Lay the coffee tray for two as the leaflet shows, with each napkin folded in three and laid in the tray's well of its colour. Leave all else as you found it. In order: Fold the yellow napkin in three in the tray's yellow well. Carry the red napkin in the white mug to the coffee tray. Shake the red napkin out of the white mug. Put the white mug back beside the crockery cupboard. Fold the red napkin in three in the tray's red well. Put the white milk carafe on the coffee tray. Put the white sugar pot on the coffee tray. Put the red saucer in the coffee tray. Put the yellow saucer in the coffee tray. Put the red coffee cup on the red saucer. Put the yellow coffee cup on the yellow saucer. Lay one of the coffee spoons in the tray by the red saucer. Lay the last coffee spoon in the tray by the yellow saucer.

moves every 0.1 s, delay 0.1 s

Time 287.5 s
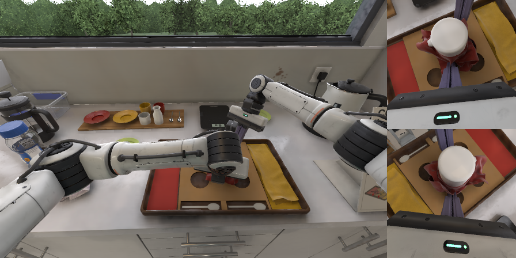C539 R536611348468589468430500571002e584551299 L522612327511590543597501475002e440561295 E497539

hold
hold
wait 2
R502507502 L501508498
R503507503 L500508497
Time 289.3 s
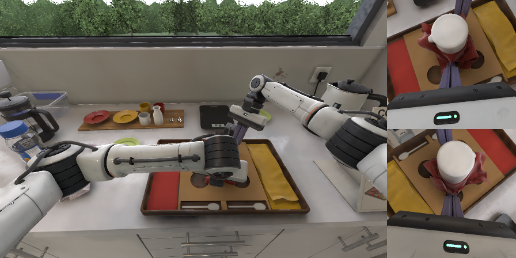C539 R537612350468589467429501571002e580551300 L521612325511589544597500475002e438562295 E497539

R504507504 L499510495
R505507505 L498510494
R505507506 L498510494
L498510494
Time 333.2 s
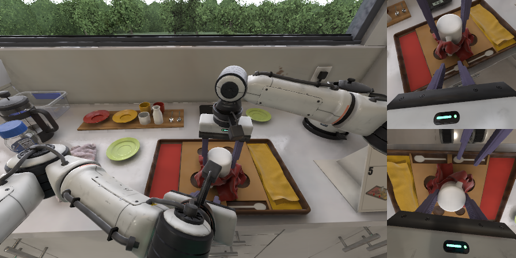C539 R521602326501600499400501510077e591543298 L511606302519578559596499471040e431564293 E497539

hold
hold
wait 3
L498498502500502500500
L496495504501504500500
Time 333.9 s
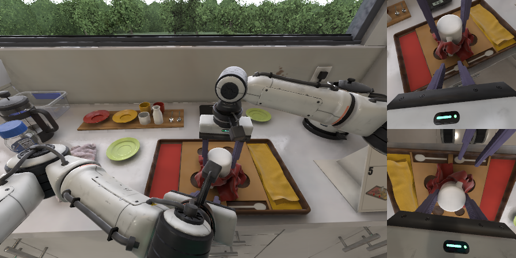C539 R521602326501600499400501509077e591543298 L511606302519578559595499470040e430564293 E497539

L493492507502506499500
L490490510503509499506
L489489513503511499500
L489489515503512499500
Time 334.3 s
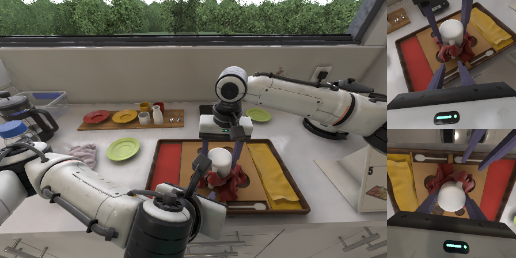C539 R521602326501600499400501509077e591543298 L507603305526576559591500460040e417560291 E497539

L489492517503512498500
L491495517502510498500
L493497513502507499500
L496499508502505499500
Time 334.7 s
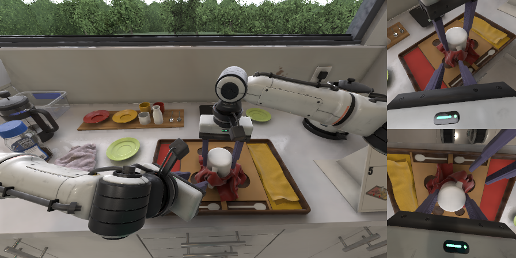C539 R521602326501600499400501509077e591543298 L503599312537573557584500445046e403557285 E497539

L498499504
hold
hold
hold
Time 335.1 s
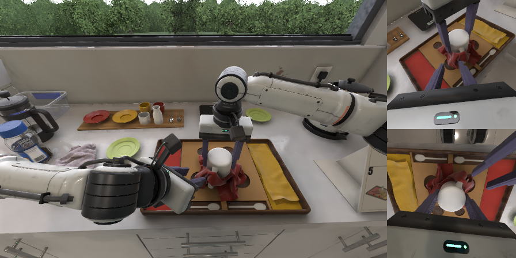C539 R521602326501600499400501509077e591543298 L503599314540572557582500443046e401557283 E497539

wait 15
L501502501
L502504502
L504506505
L505508507500500501496
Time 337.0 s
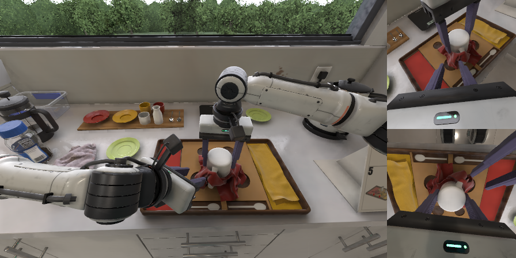C539 R521602326501600499400501509077e591543298 L503600315540572557582500443046e401558284 E497539

L506509507
L506509508
L506509508499500500506
L506508507
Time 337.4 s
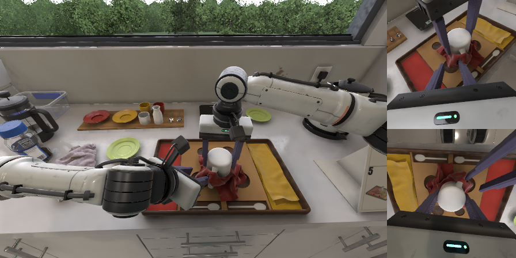C539 R521602326501600499400501509076e591543298 L506604318539573556582500443042e404560285 E497539

L504506505
L503503502
L502501501
hold
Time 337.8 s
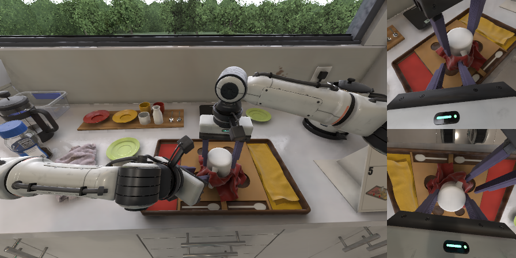C539 R521602326501600499400501509076e591543298 L507606320539573556582500443042e405561285 E497539

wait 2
L500500500500500500460
L500500500500500500460
L501500500501500500460
L500500500501500500468
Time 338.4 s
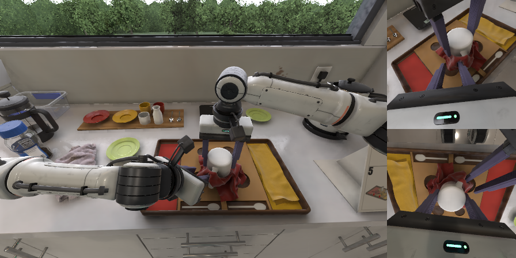C539 R521602326501600499400501509076e591543298 L507606320539573556582500443021e406561285 E497539

hold
hold
hold
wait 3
L500501498e500497501
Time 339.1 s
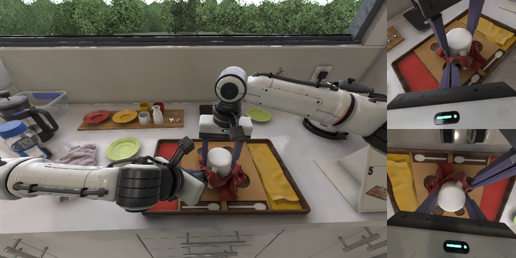C539 R521602326501600499400501510077e591543298 L508606320539573556582500442002e405561285 E497539

R501500500 L500502496
L500502496
R500500500 L500502496
L500502496
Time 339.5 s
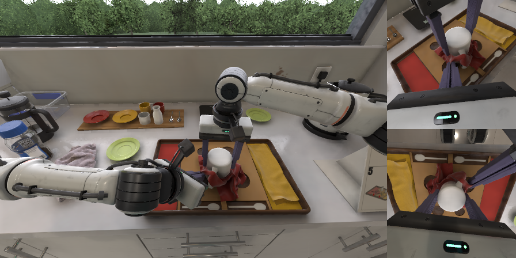C539 R521603326501600499400501510077e591543298 L508607319539573556582500443002e406561285 E497539

R500501500 L500502495
L500502495
R500502500 L500502495
R500502500500500500500 L500502495499500500500
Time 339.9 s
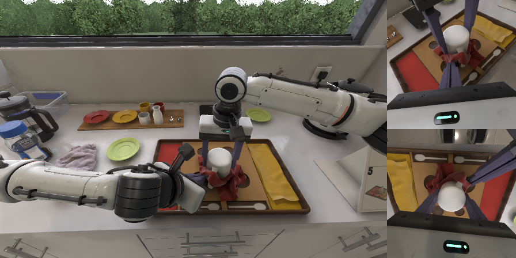C539 R521603326501600499400501509077e591543298 L508608317539573557582501443002e406562285 E497539

L500502495
R500503500 L500503494
L499503494
R501504500 L499503493
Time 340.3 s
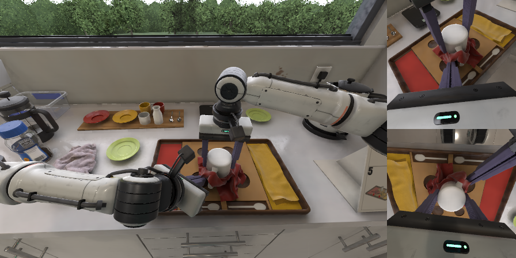C539 R520600325501600499400501510077e589541297 L507606316540572556581500442002e405560286 E497539

L500504492
R501505501 L500503493
L500502496
L499502497
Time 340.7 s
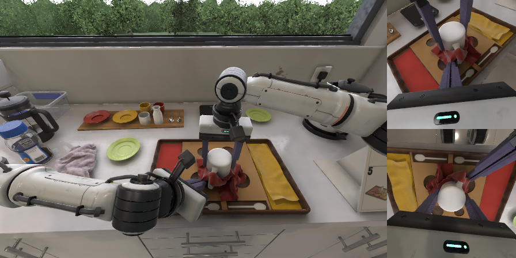C539 R520600325501600499400501510076e589541297 L507607313540573556581500442002e405561286 E497539

hold
hold
hold
L500502496
L500503494
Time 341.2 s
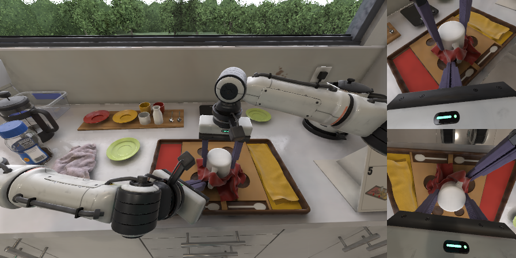C539 R520600325501600499400501510076e589541297 L507607313540573556581500442002e405562286 E497539

L500503493
L500504492
L499504492
L499504492
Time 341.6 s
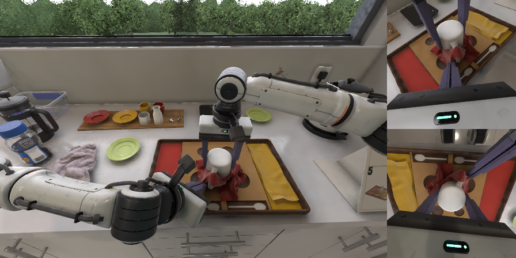C539 R520600325501600499400501510076e589541297 L507607312540572557582500442002e406563286 E497539

L499505491
L500505490
L500505489
L500505488
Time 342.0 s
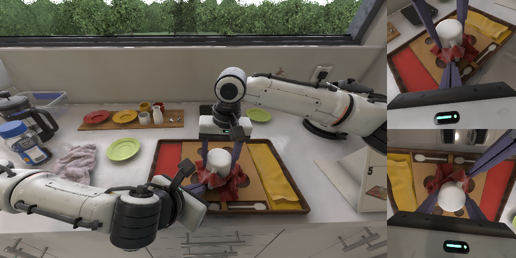C539 R520600325501600498400501509076e589541297 L507608311540572557582501443002e406564286 E497539

L500506488
L500506487
L500506486
L500507485
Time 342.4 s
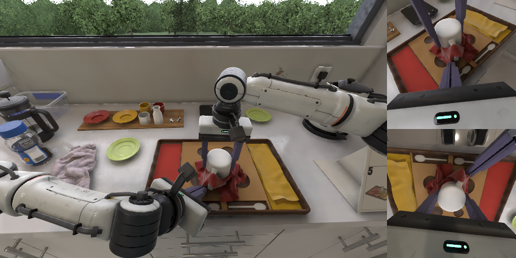C539 R520600325500600498400501508076e589541297 L508608309540571558582501443002e407565286 E497539

hold
hold
L500506492
L500507495e498496501
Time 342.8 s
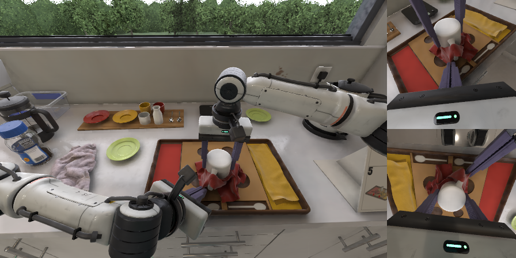C539 R520600324500600497400501508076e589541297 L508609309539571559582501443002e407565286 E497539

L500506498
L500506501
L500506503
L499505505
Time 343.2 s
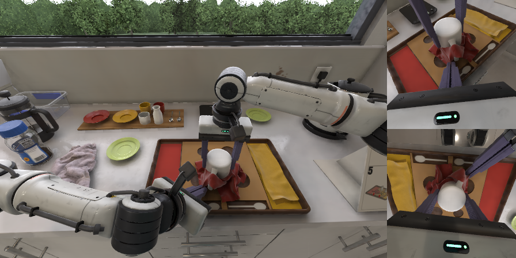C539 R519598327500600498400500507076e589539301 L508607313539572557582500443002e406562287 E497539

L499504507
L500504508
L500504509
L500504510
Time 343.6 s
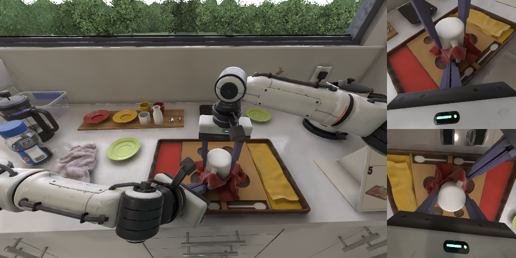C539 R520598327500600498400501509076e589539301 L508608316540572557582500443002e406561287 E497539

L499505510
L499505510
L499505511
L499505512
